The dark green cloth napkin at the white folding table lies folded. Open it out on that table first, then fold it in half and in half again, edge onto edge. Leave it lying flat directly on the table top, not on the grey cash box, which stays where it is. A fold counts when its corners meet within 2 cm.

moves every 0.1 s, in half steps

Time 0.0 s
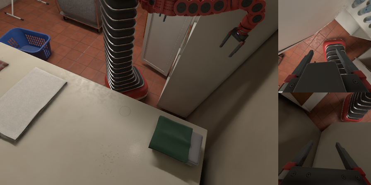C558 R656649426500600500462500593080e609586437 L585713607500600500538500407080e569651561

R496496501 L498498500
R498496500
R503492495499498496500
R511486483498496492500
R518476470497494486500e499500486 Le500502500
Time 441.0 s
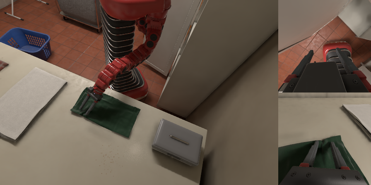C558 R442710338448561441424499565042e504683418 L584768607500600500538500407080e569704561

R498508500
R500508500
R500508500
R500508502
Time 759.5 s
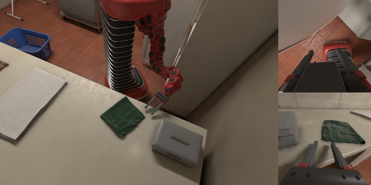C558 R539709343434539436430500572046e569708427 L585768607500600500538500407080e569704561

hold
hold
hold
R487494488503500495487
R475488477505500493500
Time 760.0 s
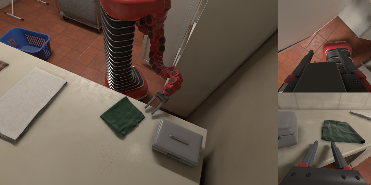C558 R539709344433538436431501572042e569708427 L585768607500600500538500407080e569704561

R464482465508502488500
R461480459507502486500
R460480457507502486500
R460484457505500487500
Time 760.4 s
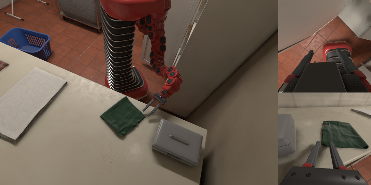C558 R534707338435544438432502573033e568702421 L585768607500600500538500407080e569704561

R459498462506500489500
R462510465504498491500
R473522477
R483526487
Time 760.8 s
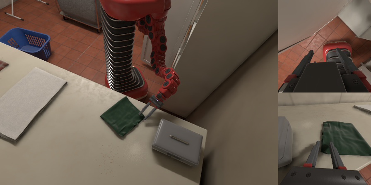C558 R529708333437549440432503574033e565697416 L585768607500600500538500407080e569704561

R492520493
hold
R498502498500500500500
hold
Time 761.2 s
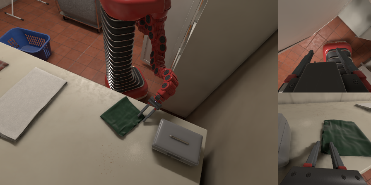C558 R528711331438550440432503573033e564699416 L585768607500600500538500407080e569704561

hold
hold
R496498503
R496502503
R496506501
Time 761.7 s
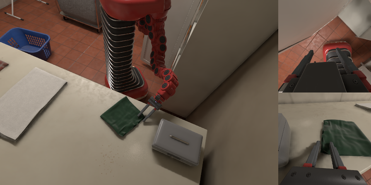C558 R528711331438550440432503573033e564699416 L585768607500600500538500407080e569704561

R498508500
R498508500
R498508502
R498498500
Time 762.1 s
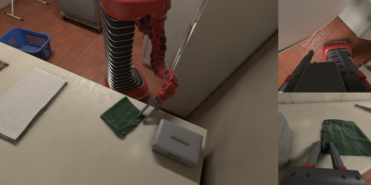C558 R527712331437549439432503573033e564699417 L585768607500600500538500407080e569704561

hold
hold
hold
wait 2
R493498506500500498497
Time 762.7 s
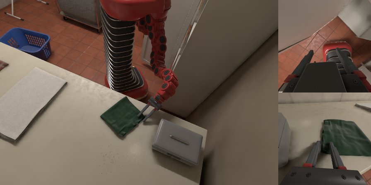C558 R528712331438550440432503573033e564699417 L585768607500600500538500407080e569704561

R490498510
R488498511
R491500508500500500497
R495500503
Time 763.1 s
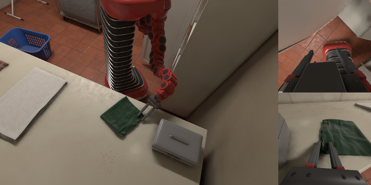C558 R526711333438550440432503573027e562700417 L585768607500600500538500407080e569704561

R496500501500500500497
R498498500
R498498500500500500497
hold
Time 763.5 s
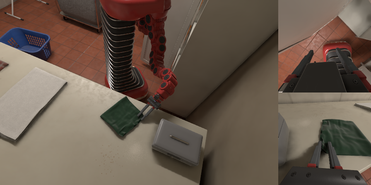C558 R526712333438550440432503573021e562700417 L585768607500600500538500407080e569704561

R498498500500500500497
R498498500500500500515
R503498495
R507498492
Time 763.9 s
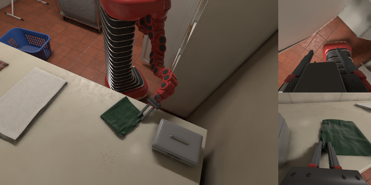C558 R527712332438550440432503573026e562699417 L585768607500600500538500407080e569704561

R509498492
hold
hold
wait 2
R498488502500500498500
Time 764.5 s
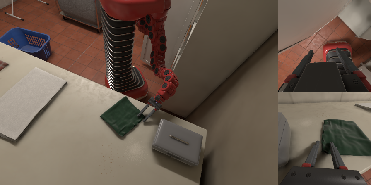C558 R528712331437550440432503573036e564699417 L585768607500600500538500407080e569704561

R503478504502500498500
R508470507505498495500
R517468511511498494500
R521472514513496493500
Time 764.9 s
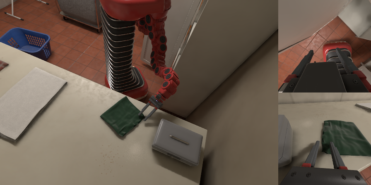C558 R529709332438551440432503573036e564696416 L585768607500600500538500407080e569704561

R521476514515498493500
R515484511
hold
R503496504
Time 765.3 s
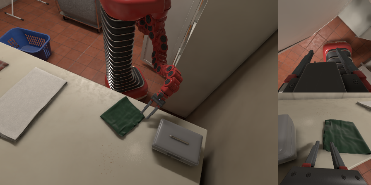C558 R532705334441557443431500572036e566691415 L585768607500600500538500407080e569704561

hold
hold
hold
R498498502500498500510
hold
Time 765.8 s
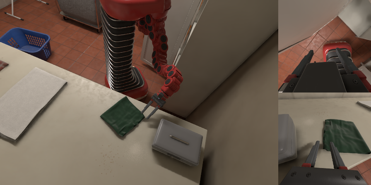C558 R532705334441557443431500572036e567691414 L585768607500600500538500407080e569704561

hold
hold
hold
hold
R507500515495502505500
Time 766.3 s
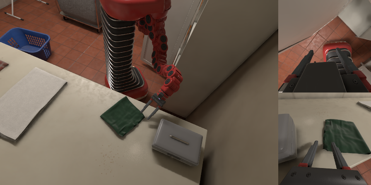C558 R532705334441557443430500572046e566691415 L585768607500600500538500407080e569704561

R516502529488502511500
R525506542483502516500
R528508545479502519500
R527516543480502521500
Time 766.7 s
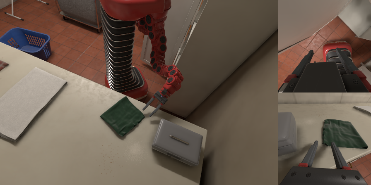C558 R536707340437548439431500572046e568699420 L585768607500600500538500407080e569704561

R524520538480502521500
R516514527485500515500
hold
hold
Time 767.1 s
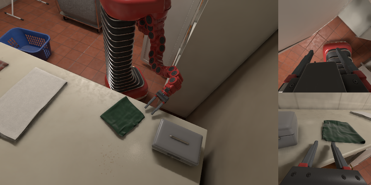C558 R539709344433538436431501572046e568707427 L585768607500600500538500407080e569704561

R498500502
hold
hold
R491480496491504488534
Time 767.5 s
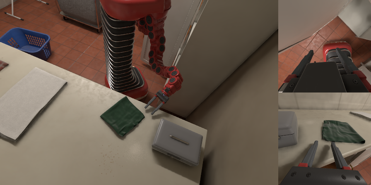C558 R539709344433538436431500572046e569708427 L585768607500600500538500407080e569704561

R481460490483508475500
R471444479474510465500
R464442475471512459500
R468452476469512458500e483472475
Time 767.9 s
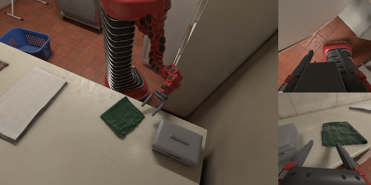C558 R536702341437541434437521574080e566703424 L585768607500600500538500407080e569704561

R473462479467514458500e488482482
R477470480465514458500
R478474482465514460500
R476476481467514460500
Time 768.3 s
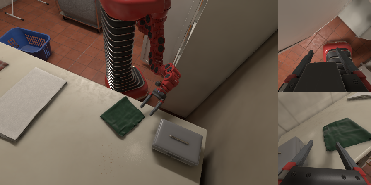C558 R532698338440542432450547573080e564701421 L585768607500600500538500407080e569704561

R476478481467514460500
R475478479467516460500
R475478479467516460500
R477480478467516460500
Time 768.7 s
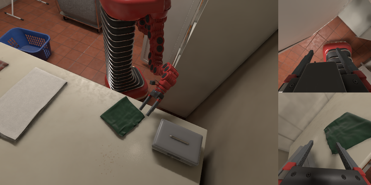C558 R529695334443542429467568566080e562699419 L585768607500600500538500407080e569704561

R476480481467516460500
R480482484467514460500
R481484486467514460500
R483486485467514460500
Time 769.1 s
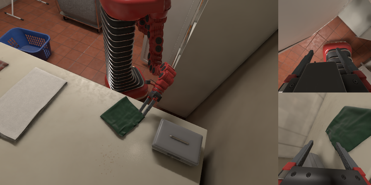C558 R526693332446541426488583555080e560698418 L585768607500600500538500407080e569704561

R485488487467516460500
R485490489467516460500
R488492490467518460500
R490494492467518460500
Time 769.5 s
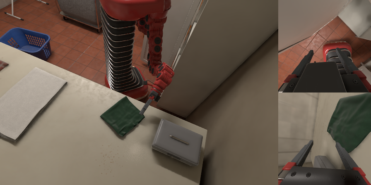C558 R525691330448539424511591539080e558698417 L585768607500600500538500407080e569704561

R490494492467518460500
R492494493466516462500
R493496495466516462500e509514506
R493496495466518462500
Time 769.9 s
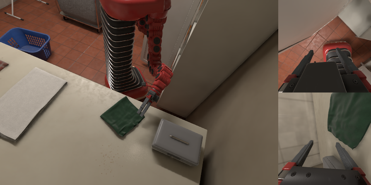C558 R523691328449536422533592521080e558700418 L585768607500600500538500407080e569704561

R495498497467518460500
R495498497467518460500
R495498497467516460500
R493498497466516462500
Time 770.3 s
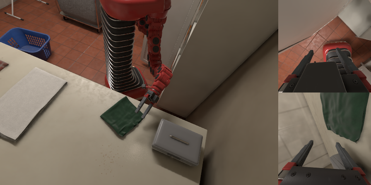C558 R523691328449533421552585501080e560701419 L585768607500600500538500407080e569704561

R495500497466516462500
R496502499467518462500
R496502499467518460500
R498502498465518460500
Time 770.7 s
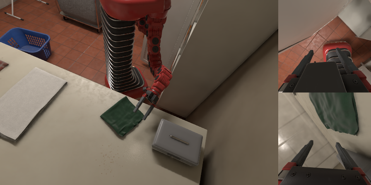C558 R523692327447529420568571482080e561703420 L585768607500600500538500407080e569704561

R498504498465518460500
R498506500466518462500
R498508502467518462500
R498508502467516462500
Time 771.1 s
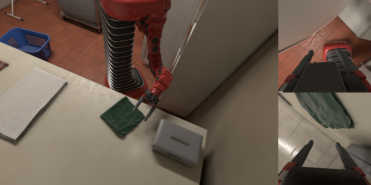C558 R523693327445526420577552463080e562705420 L585768607500600500538500407080e569704561

R498510502466516462500
R498510502466516462500
R500512502466518462500
R500512502467518460500
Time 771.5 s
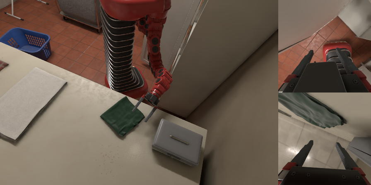C558 R523694327443522421581528449080e564707422 L585768607500600500538500407080e569704561

R500512502467516462500
R498506502476512472500
hold
hold
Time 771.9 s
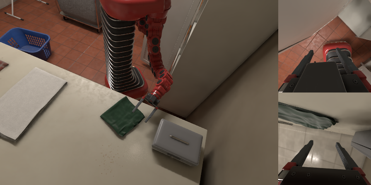C558 R523696327441521422581510442080e565709422 L585768607500600500538500407080e569704561

R498498500
hold
hold
R496494501510496510496
R496490501521490522500
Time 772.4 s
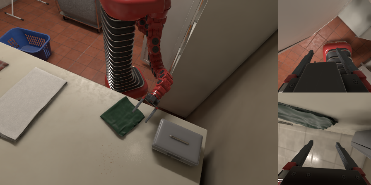C558 R523696327441521422581512442079e565709422 L585768607500600500538500407080e569704561

R496486499529486533496
R496486499532482536496e495488497
R496488499533482538500e495488497
R496488501533482538496
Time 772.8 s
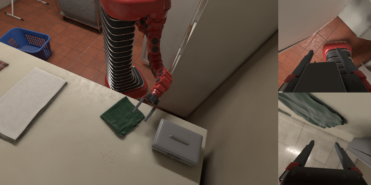C558 R523694327444523421581536453072e564707421 L585768607500600500538500407080e569704561

R496488501533482538496
R496488501534482538500
R496486501534482538496
R496486503533482538500
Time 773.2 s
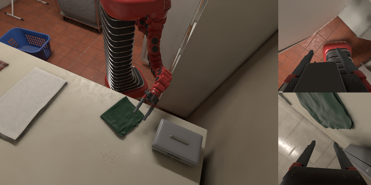C558 R523692327447527420575559470064e562705421 L585768607500600500538500407080e569704561

R498488502533482538496
R498492502533484538500
R498494502534484538496
R499494504534484538500
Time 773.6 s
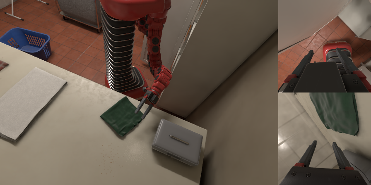C558 R523692327448531420563576488056e561703420 L585768607500600500538500407080e569704561

R501494504534484538496
R499494504533484538500
R499496506534484538496
R499498506534484538500
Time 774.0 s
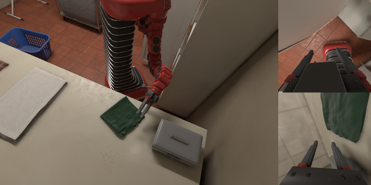C558 R523691328448534422547588508048e560701418 L585768607500600500538500407080e569704561

R499496506535484540496e503488495
R503498505533484540500
R501500506534484538496
R501502506534484538500
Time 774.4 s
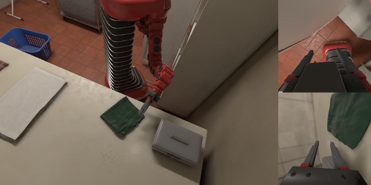C558 R524691329447537424526593527040e560699417 L585768607500600500538500407080e569704561

R502502508534484538496
R504504507534484538500
R504504507533484538496
R504504507534484538500
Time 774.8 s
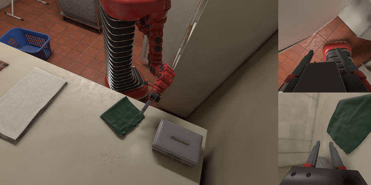C558 R524692329446540426505589545032e560697417 L585768607500600500538500407080e569704561

R504506507534482536496
R504508507536480535500
R504508507538480533496
R508508507538480533500
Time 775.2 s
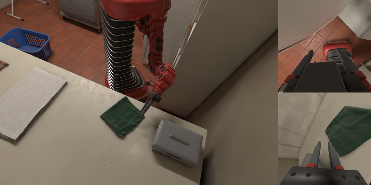C558 R525694330446544429483578561024e560696416 L585768607500600500538500407080e569704561

R506508507538480533496
R508510509537480531500
R506512509537480531496
R506512509539478531500e513488493
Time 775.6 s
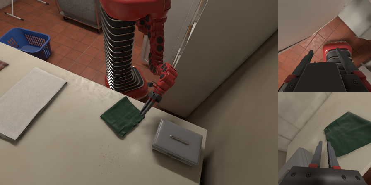C558 R527695331445549432464560572016e560694415 L585768607500600500538500407080e569704561

R508512509539478531496
R508512507538478533500
R508512507538478533497
R506512509538480533500
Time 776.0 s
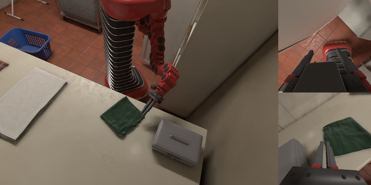C558 R528698332444553436447537576008e562692414 L585768607500600500538500407080e569704561

R506512509537480531497
R504510509537480531500
R504512507537480531500
R504514507537480531500
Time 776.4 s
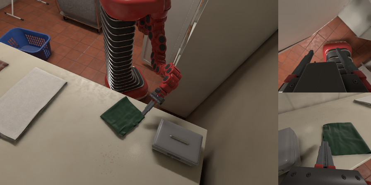C558 R529699333442555440435512575000e565691414 L585768607500600500538500407080e569704561

R504530507529486521500
R508542509519490510500
R506538507
hold
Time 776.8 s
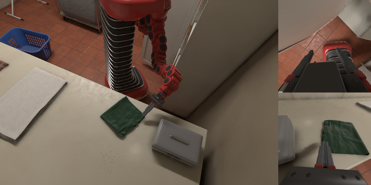C558 R531705334441557443430500572000e566692414 L585768607500600500538500407080e569704561

hold
hold
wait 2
R498506502
R499512504
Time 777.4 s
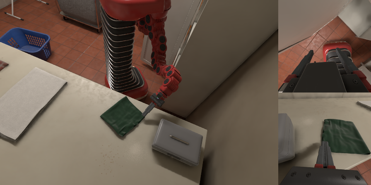C558 R531706334441557443430500572000e566693415 L585768607500600500538500407080e569704561

R501518506
R503518505
R507518505
R509516504
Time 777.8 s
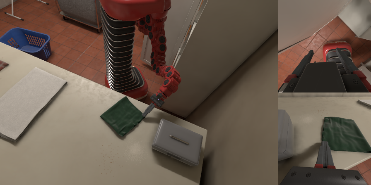C558 R532709335441557443430500572000e566695416 L585768607500600500538500407080e569704561

hold
hold
hold
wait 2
R498502502
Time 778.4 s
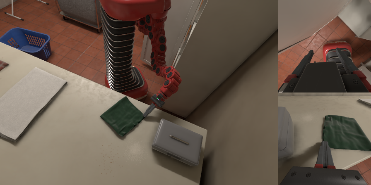C558 R533711335441557443430500572000e566696416 L585768607500600500538500407080e569704561

R498504502
R498506500
R496508501
R496508501
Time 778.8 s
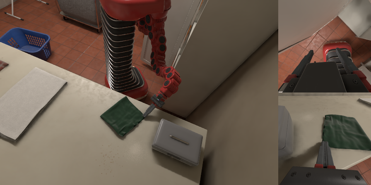C558 R533712335441557443430500572000e566697416 L585768607500600500538500407080e569704561

R498508500
R498498500
hold
hold
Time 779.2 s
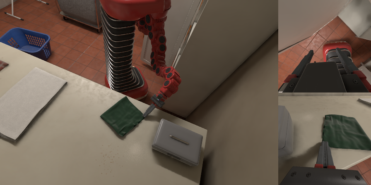C558 R533712336441557443430500572000e566697417 L585768607500600500538500407080e569704561

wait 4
R496500501
hold
hold
hold
R498486500
R498472498
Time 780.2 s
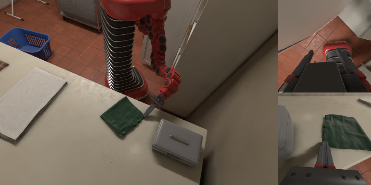C558 R533711336441557443430500572000e566697416 L585768607500600500538500407080e569704561

R497460495500502498500
R494458491
R494468491
hold
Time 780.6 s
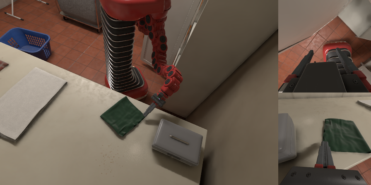C558 R532706334441558443431501572000e567692415 L585768607500600500538500407080e569704561

hold
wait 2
R498498502500500500540
R498498500500500500540
R498498500500500500540
